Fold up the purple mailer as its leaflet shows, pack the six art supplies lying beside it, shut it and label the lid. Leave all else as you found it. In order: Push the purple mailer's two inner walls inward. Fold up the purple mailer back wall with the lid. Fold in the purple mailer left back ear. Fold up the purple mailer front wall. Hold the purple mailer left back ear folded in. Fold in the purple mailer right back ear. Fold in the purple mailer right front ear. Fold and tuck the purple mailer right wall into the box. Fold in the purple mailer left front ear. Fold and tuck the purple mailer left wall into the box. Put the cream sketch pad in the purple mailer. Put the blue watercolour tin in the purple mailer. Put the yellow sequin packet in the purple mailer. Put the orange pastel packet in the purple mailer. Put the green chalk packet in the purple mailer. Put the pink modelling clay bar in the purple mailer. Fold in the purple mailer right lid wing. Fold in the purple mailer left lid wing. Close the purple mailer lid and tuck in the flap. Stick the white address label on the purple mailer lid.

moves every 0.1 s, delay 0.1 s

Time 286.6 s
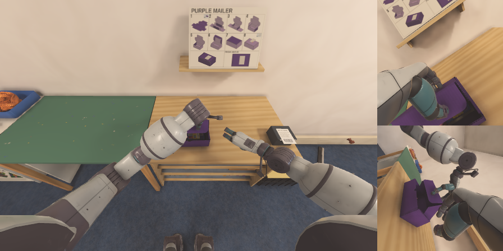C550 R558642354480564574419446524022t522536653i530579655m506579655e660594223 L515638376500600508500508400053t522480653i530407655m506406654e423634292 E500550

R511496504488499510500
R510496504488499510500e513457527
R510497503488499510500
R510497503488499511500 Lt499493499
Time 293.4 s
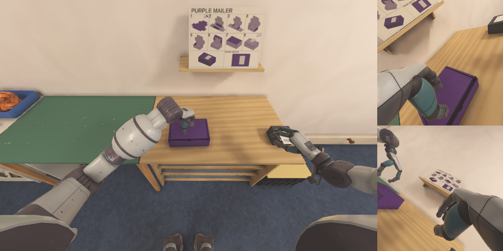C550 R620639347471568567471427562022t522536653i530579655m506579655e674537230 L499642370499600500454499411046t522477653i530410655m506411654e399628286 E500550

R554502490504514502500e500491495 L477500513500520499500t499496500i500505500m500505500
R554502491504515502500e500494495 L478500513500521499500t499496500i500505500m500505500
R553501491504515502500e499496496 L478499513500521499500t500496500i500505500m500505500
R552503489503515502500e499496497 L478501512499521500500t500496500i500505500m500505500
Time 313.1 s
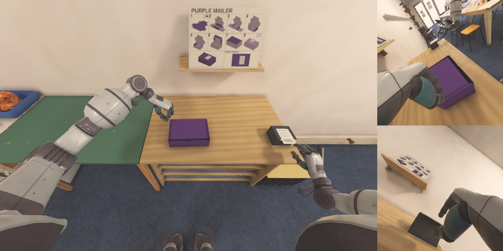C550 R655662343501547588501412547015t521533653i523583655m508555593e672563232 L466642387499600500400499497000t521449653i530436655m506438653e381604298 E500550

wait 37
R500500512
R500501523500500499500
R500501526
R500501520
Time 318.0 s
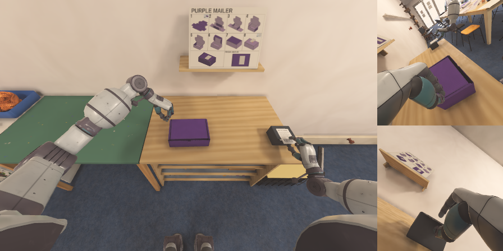C550 R654662356501547588500412547014t521534653i523582655m508554593e670569235 L466642387499600500400499497000t521449653i530436655m506438653e381604298 E500550

Rt500504500i501494500
Rt500504500i501494500
Rt500504500i501494500
Rt500504500i501494500
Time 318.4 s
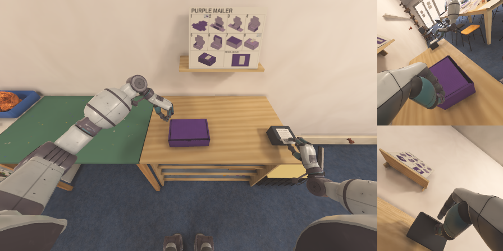C550 R654662356501547588500412547004t522539653i524574655m508554593e670569235 L466642387499600500400499497000t521449653i530436655m506438653e381604298 E500550

Rt500504500i501494500
Rt500504500i501494500
Rt499504500i500495499
Rt500504500i500499499
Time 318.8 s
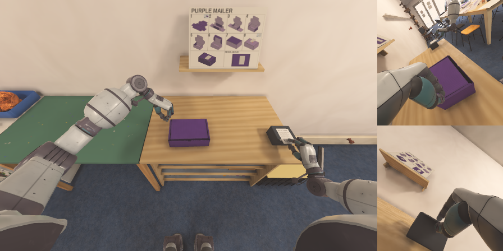C550 R654662356501547588500412547000t522544653i525568656m508554593e670568235 L466642387499600500400499497000t521449653i530436655m506438653e381604298 E500550

Rt500505500
Rt500503499i501494499m500500499
Rt501504498i502489497m500500496
Rt500504498i502488497
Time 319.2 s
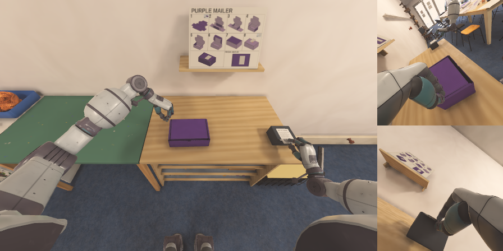C550 R654662356501547588500412547000t522547653i525568656m508554592e670569235 L466642387499600500400499497000t521449653i530436655m506438653e381604298 E500550

Rt500505498m500500496
R500502500t500508498i501494498m500500496
Rm500500496
R500501500m500500496
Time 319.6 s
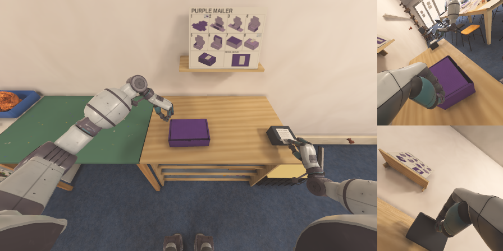C550 R654662356501546589500411546000t522545653i525565655m508555587e670569235 L466642387499600500400499497000t521449653i530436655m506438653e381604298 E500550

R500498500t500507498m500500496
R500495500
R500492500m501500496
R501490501
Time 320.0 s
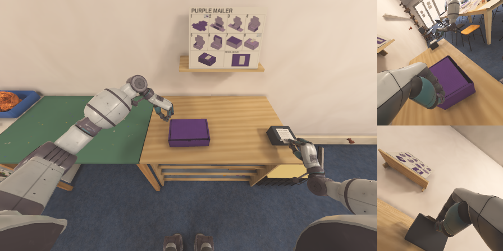C550 R654660356501547588500412547000t522546653i526563655m509555582e671567235 L466642387499600500400499497000t521449653i530436655m506438653e381604298 E500550

R500488501
R500486501i500497499m500501498
R500485502
R500485504
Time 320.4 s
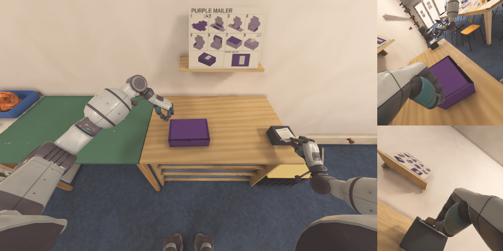C550 R654656357501547588500412547000t521546653i526562654m509555579e671564234 L466642387499600500400499497000t521449653i530436655m506438653e381604298 E500550

R500484505
R500483506
R500482507
R501481509
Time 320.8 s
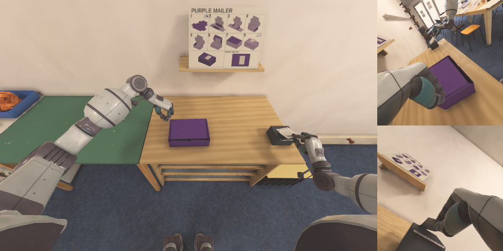C550 R654649359501547588500412547000t521546653i525562654m509556579e672559233 L466642387499600500400499497000t521449653i530436655m506438653e381604298 E500550

R501478510
R500476510
R499473509
R499472508t502507498i500498499
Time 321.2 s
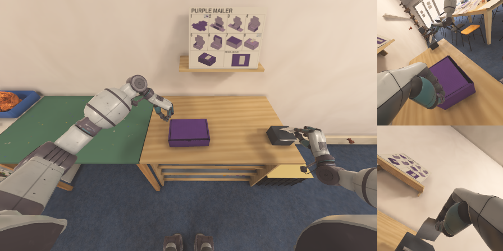C550 R654639363501547588500412547000t521546653i525562654m509556579e673552232 L466642387499600500400499497000t521449653i530436655m506438653e381604298 E500550

R500481505
R500492502500499500500
hold
hold
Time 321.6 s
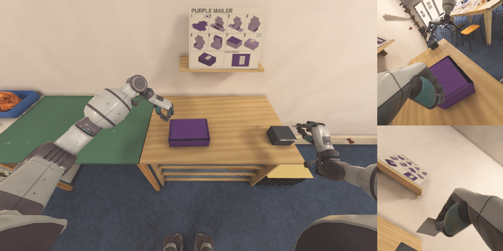C550 R654634365501547588500412547000t521546653i525562654m509556579e674549232 L466642387499600500400499497000t521449653i530436655m506438653e381604298 E500550

hold
hold
hold
hold
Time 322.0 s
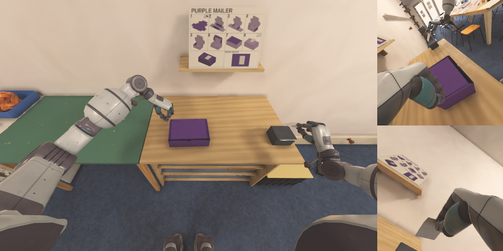C550 R654634365500547588500412547000t521546653i525562654m509556579e674549232 L466642387499600500400499497000t521449653i530436655m506438653e381604298 E500550

hold
hold
hold
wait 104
R478499502500501501500
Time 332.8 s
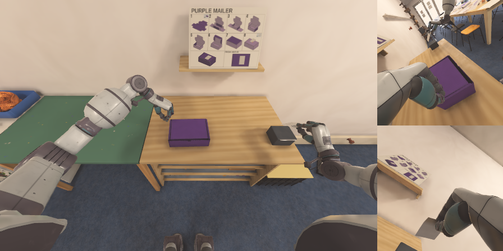C550 R654634365500547588500412547000t521546653i525562654m509556579e674549232 L466642387499600500400499497000t521449653i530436655m506438653e381604298 E500550

R457498504500501502500
R442498505
R442498506500501502500
R441499507e496521511
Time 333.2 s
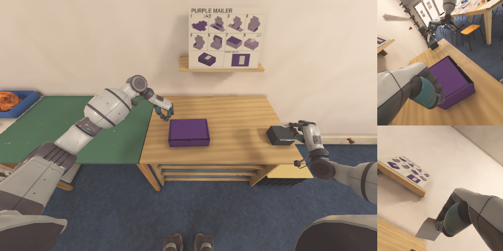C550 R641633366501547588502412547000t521546653i525562654m509556579e673552233 L466642387499600500400499497000t521449653i530436655m506438653e381604298 E500550

R443500507500500503500
R443500507500500503500
R443502505
R443501505500501502500
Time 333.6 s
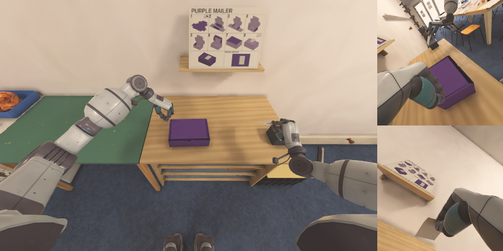C550 R618633369500547588505412547000t521546653i526562654m509556579e671562238 L466642387499600500400499497000t521449653i530436655m506438653e381604298 E500550

R443499506
R442500506500500503500
R442500506500500503500
R443500506
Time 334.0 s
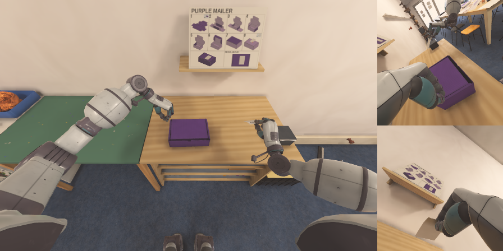C550 R592633371499547588509412547000t521546653i526562654m509556579e665580245 L466642387499600500400499497000t521449653i530436655m506438653e381604298 E500550

R443499507501500502500e479539522
R445499507501501502500e477538523
R444500506500501503500e474539523
R444499505
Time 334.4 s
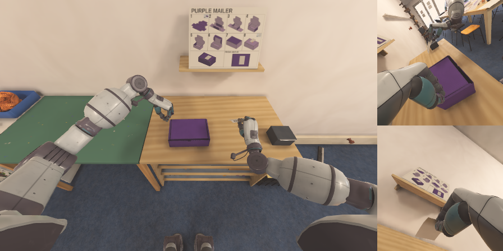C550 R572633373499547588511412547000t521546653i526561654m509556579e658592252 L466642387499600500400499497000t521449653i530436655m506438653e381604298 E500550

R443499505500500502500
R443500506500500502500
R443501507500500503500e461538524
R444501506e458534525
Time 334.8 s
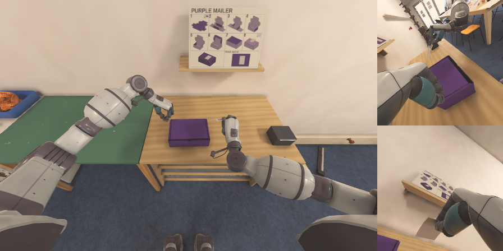C550 R546633376498547588515413547000t521546653i526561654m509556579e641612263 L466642387499600500400499497000t521449653i530436655m506438653e381604298 E500550

R444501506500501502500e457532523
R444500505500501502500e454531522
R444501504500500503500e453530520
R447503504500500502500e454527518
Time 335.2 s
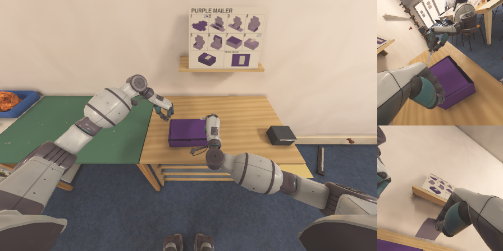C550 R524633378498547588518413547000t521546653i526561654m509556579e623625271 L466642387499600500400499497000t521449653i530436655m506438653e381604298 E500550

R453503505500500502500e457522516
R469511504e470514509
R486518501e485508502 L500501500
R498514500500500500500
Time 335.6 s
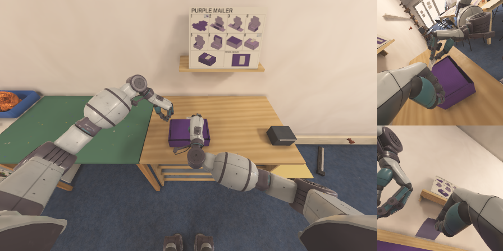C550 R508636380498547588520414547000t521546653i526561654m509556579e611631275 L467642386499600500400499497000t521449653i530436655m506438653e381604298 E500550

hold
hold
hold
hold
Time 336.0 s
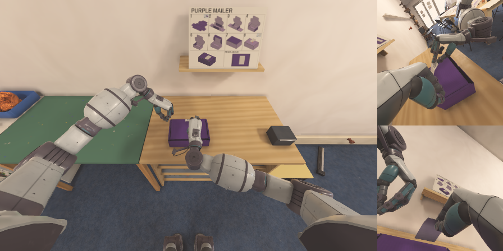C550 R507639380497547588520414547000t521546653i526561654m509556579e610631275 L466642387499600500400499497000t521449653i530436655m506438653e381604298 E500550

hold
hold
hold
hold
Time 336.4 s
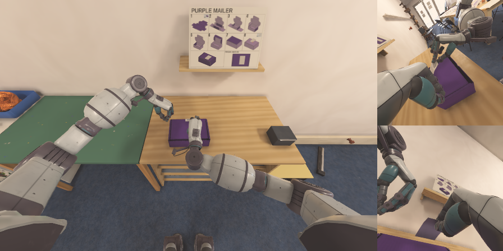C550 R507639380497547588520414547000t521546653i526561654m509556579e610631275 L466642387499600500400499497000t521449653i530436655m506438653e381604298 E500550

hold
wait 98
R501508494
R501515488
R501516487
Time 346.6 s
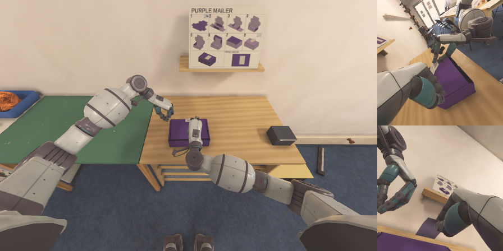C550 R508641378497547588520414547000t521546653i526561654m509556579e611631274 L466642387499600500400499497000t521449653i530436655m506438653e381604298 E500550

R501510491 L504500500
R501508494 L521505501
R501509494 L541511501
R501509495 L553514501500500501500
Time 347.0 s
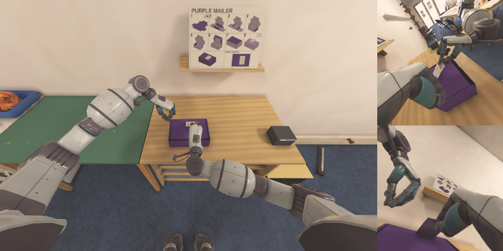C550 R508645375497547588520414547000t521546653i526561654m509556579e611633271 L472643387499600500400499497000t521449653i530436655m506438653e383605299 E500550

R501509495 L555513502
R500509495 L554513501
R500510494 L553515499
R500510495e500500498 L547516499
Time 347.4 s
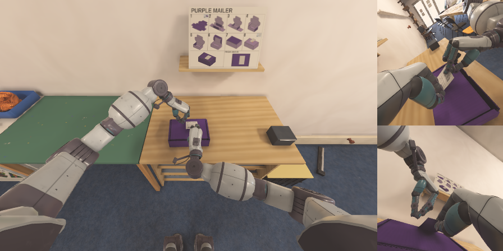C550 R508649372497547588520414547000t521546653i526561654m509556579e611634269 L493649387498600499400498497000t521449653i530436655m506438653e396609305 E500550

R500510496e500500499 L540516500
R500510497e499501499 L525514501
R500511497 L511512499
R500506498 L500510500
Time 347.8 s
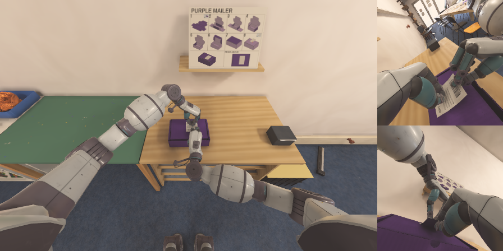C550 R508653371497547588520414547000t521546653i526561654m509556579e610634268 L507655387498600499400498497000t521449653i530436655m506438653e407612309 E500550

L498508500
L498508500
Li500507497
Lt502491497
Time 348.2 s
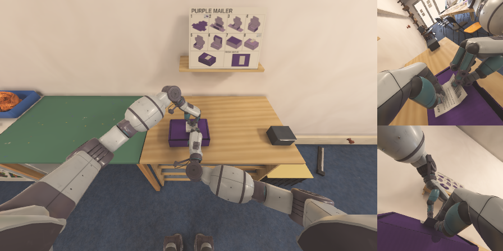C550 R508654371498547588520414547000t521545653i526561654m509556579e610635268 L507656388499600500400499497000t521449653i530437655m506438653e408613308 E500550

hold
hold
R499497500t501504499i500500501
R499496500t500501500
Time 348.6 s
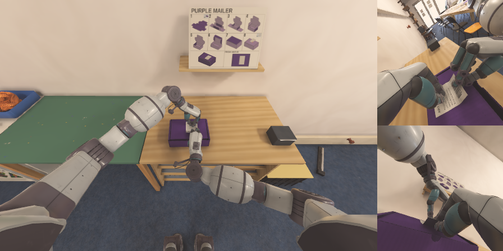C550 R508655371498547588520414547000t521544653i526561654m509556579e610635268 L507656388499600500400499497000t521449653i530437654m506438653e408613308 E500550

Rt500499500i500501500
R499496499i500501500
Rt501500500
R500496499t501500499i499502501
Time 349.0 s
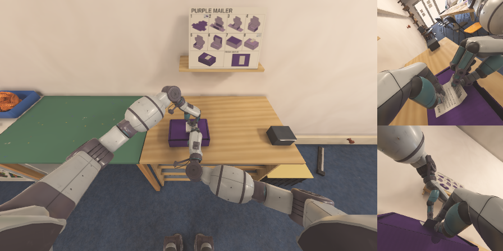C550 R508654371498547588520414547000t520541654i526562654m509556579e610635268 L507656388499600500400499497000t521449653i530437654m506438653e408614308 E500550

R500496493t501497499i499505501m500500501
R500496487t501494499i498511501m500499506
R499496482t502495498i499512500m500498509
R499496481i499511500m500498509
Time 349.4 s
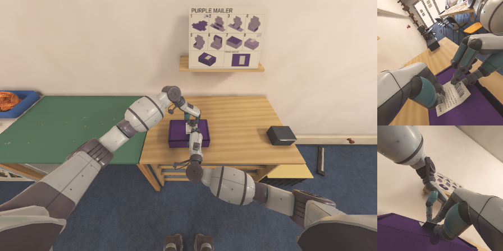C550 R508653368498547588520414546007t521534654i524568656m509555582e611635267 L507656387499600499400499497000t522449653i530436654m506438653e408613308 E500550

R499498480t501500498m499500507
R500497479t500502499i500502500m500500503e506500492 Lt501491497
R503488470t500504499m500500503e511497489
R509479462499499500500m500500503e521493484
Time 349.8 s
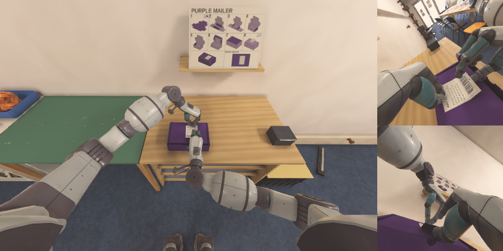C550 R509652361498547588520414546015t522530653i524577655m509554590e612635264 L507656387499600499400499497000t522449653i530436654m506438653e408613308 E500550

R526476468498495497500t500507499e541478484
R544481483496492494500t499506499e560460488
R556485498495490493500t499504500m500501500e569445491
R557486502494489493500t499502500
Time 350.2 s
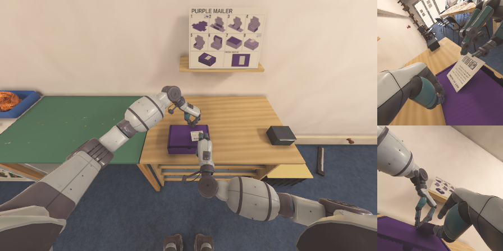C550 R520644351494550586512414550009t522536652i524577655m509554593e627627259 L507656388499600500400499497000t521449652i530436654m506438653e408614309 E500550

R556487502494489493500
R555487502494490493500
R555487504495490493500t499499501
R552488505495490493500
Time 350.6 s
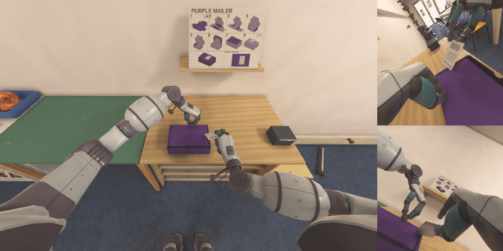C550 R542639352487558581496418558008t521537652i524577655m509555593e652602253 L507656388499600500400499497000t521449653i530437654m506438653e408613309 E500550

R534493503t499499501
R514497502t500499500
R500501501499499500500
hold
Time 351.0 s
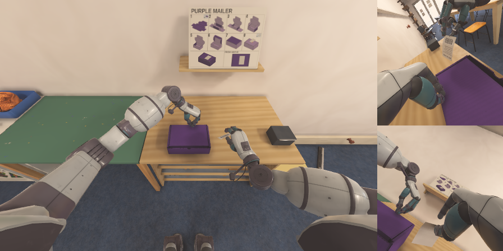C550 R553636352484561577488421560010t521536653i524577655m509555593e663584248 L507656388499600500400499497000t521449653i530437654m506438653e407613309 E500550

R500500501500500500500t501499500
hold
hold
hold
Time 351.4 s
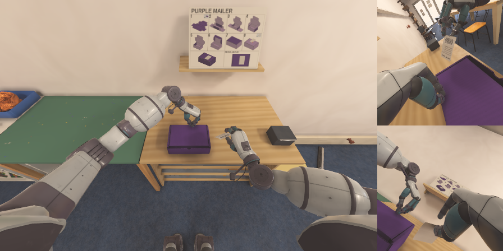C550 R553636352484561577488421560011t521535653i524577655m509555593e663583248 L507656388499600500400499497000t521449653i530437654m506438653e408613309 E500550

hold
hold
hold
hold
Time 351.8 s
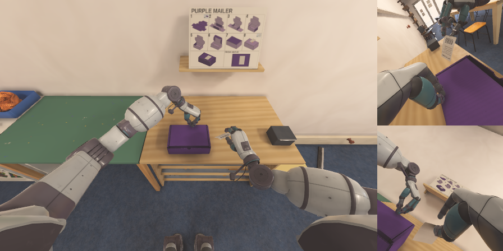C550 R553636352484561577488421560011t521535653i524577655m509555593e663583248 L507656388499600500400499497000t521449653i530437654m506438653e408613309 E500550

R497496502503507501500 L499501500
R494492502506515503500e484530510 L499496500
R491490501507519504500 L500491500
R490489501507519503500 L497486500
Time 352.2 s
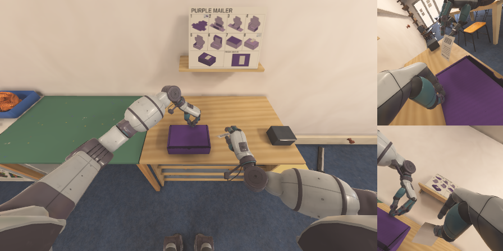C550 R552634352492557582497418557011t521535653i524577655m509555593e660588249 L507655387498600500400498497000t521449652i530436654m506438653e407613308 E500550

R485491502507518503500 L481487493
R477493503506515503500 L462489485500501500500
R463497507504509503500 L450490479
R451501511503502503500e458541523 L449489477e455492476
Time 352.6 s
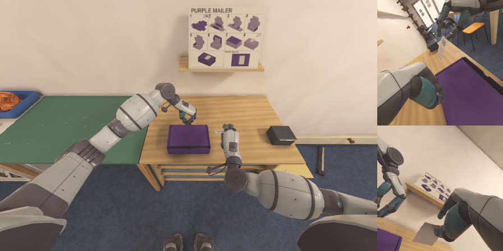C550 R546630354507550586512414549011t521535653i524577655m509555593e648606254 L497650384498600501400498498000t521449652i530436654m506438653e400612306 E500550

R445504513502499504500e456537525 L450489478499501500500
R445504514502498504500e455534524 L454490481
R444504513501498504500e453532523 L471494487
R445504512501497504500e454528521 L488499494
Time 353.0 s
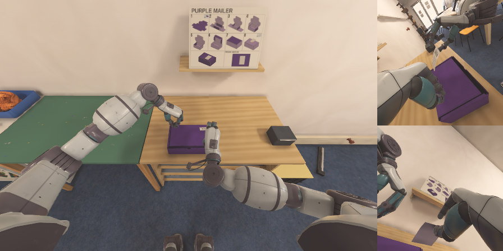C550 R525631359504548588516413547011t521535653i524577655m509555593e631621263 L479645376498600501400498498000t521449652i530436654m506438653e384608296 E500550

R457510509501497504500e463521514
R472516507e475514507
R488513503
R496505500
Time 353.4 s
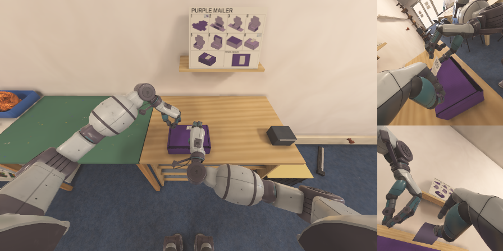C550 R509635363500547588519413546011t521535653i524577655m509555593e616631269 L477645375498600500400498499000t521449652i530436654m506438653e381608294 E500550

hold
hold
Rt499499501
hold
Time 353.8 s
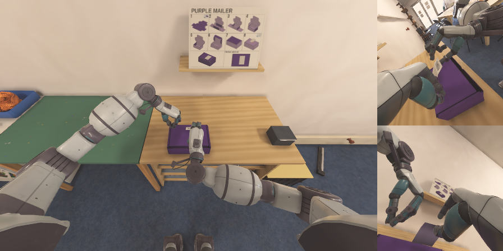C550 R509636363500547588519413546011t521535653i524577655m509555593e615631270 L477645375498600500400498499000t521449652i530436654m506438653e381608295 E500550

hold
hold
Rt500501500
R500501500
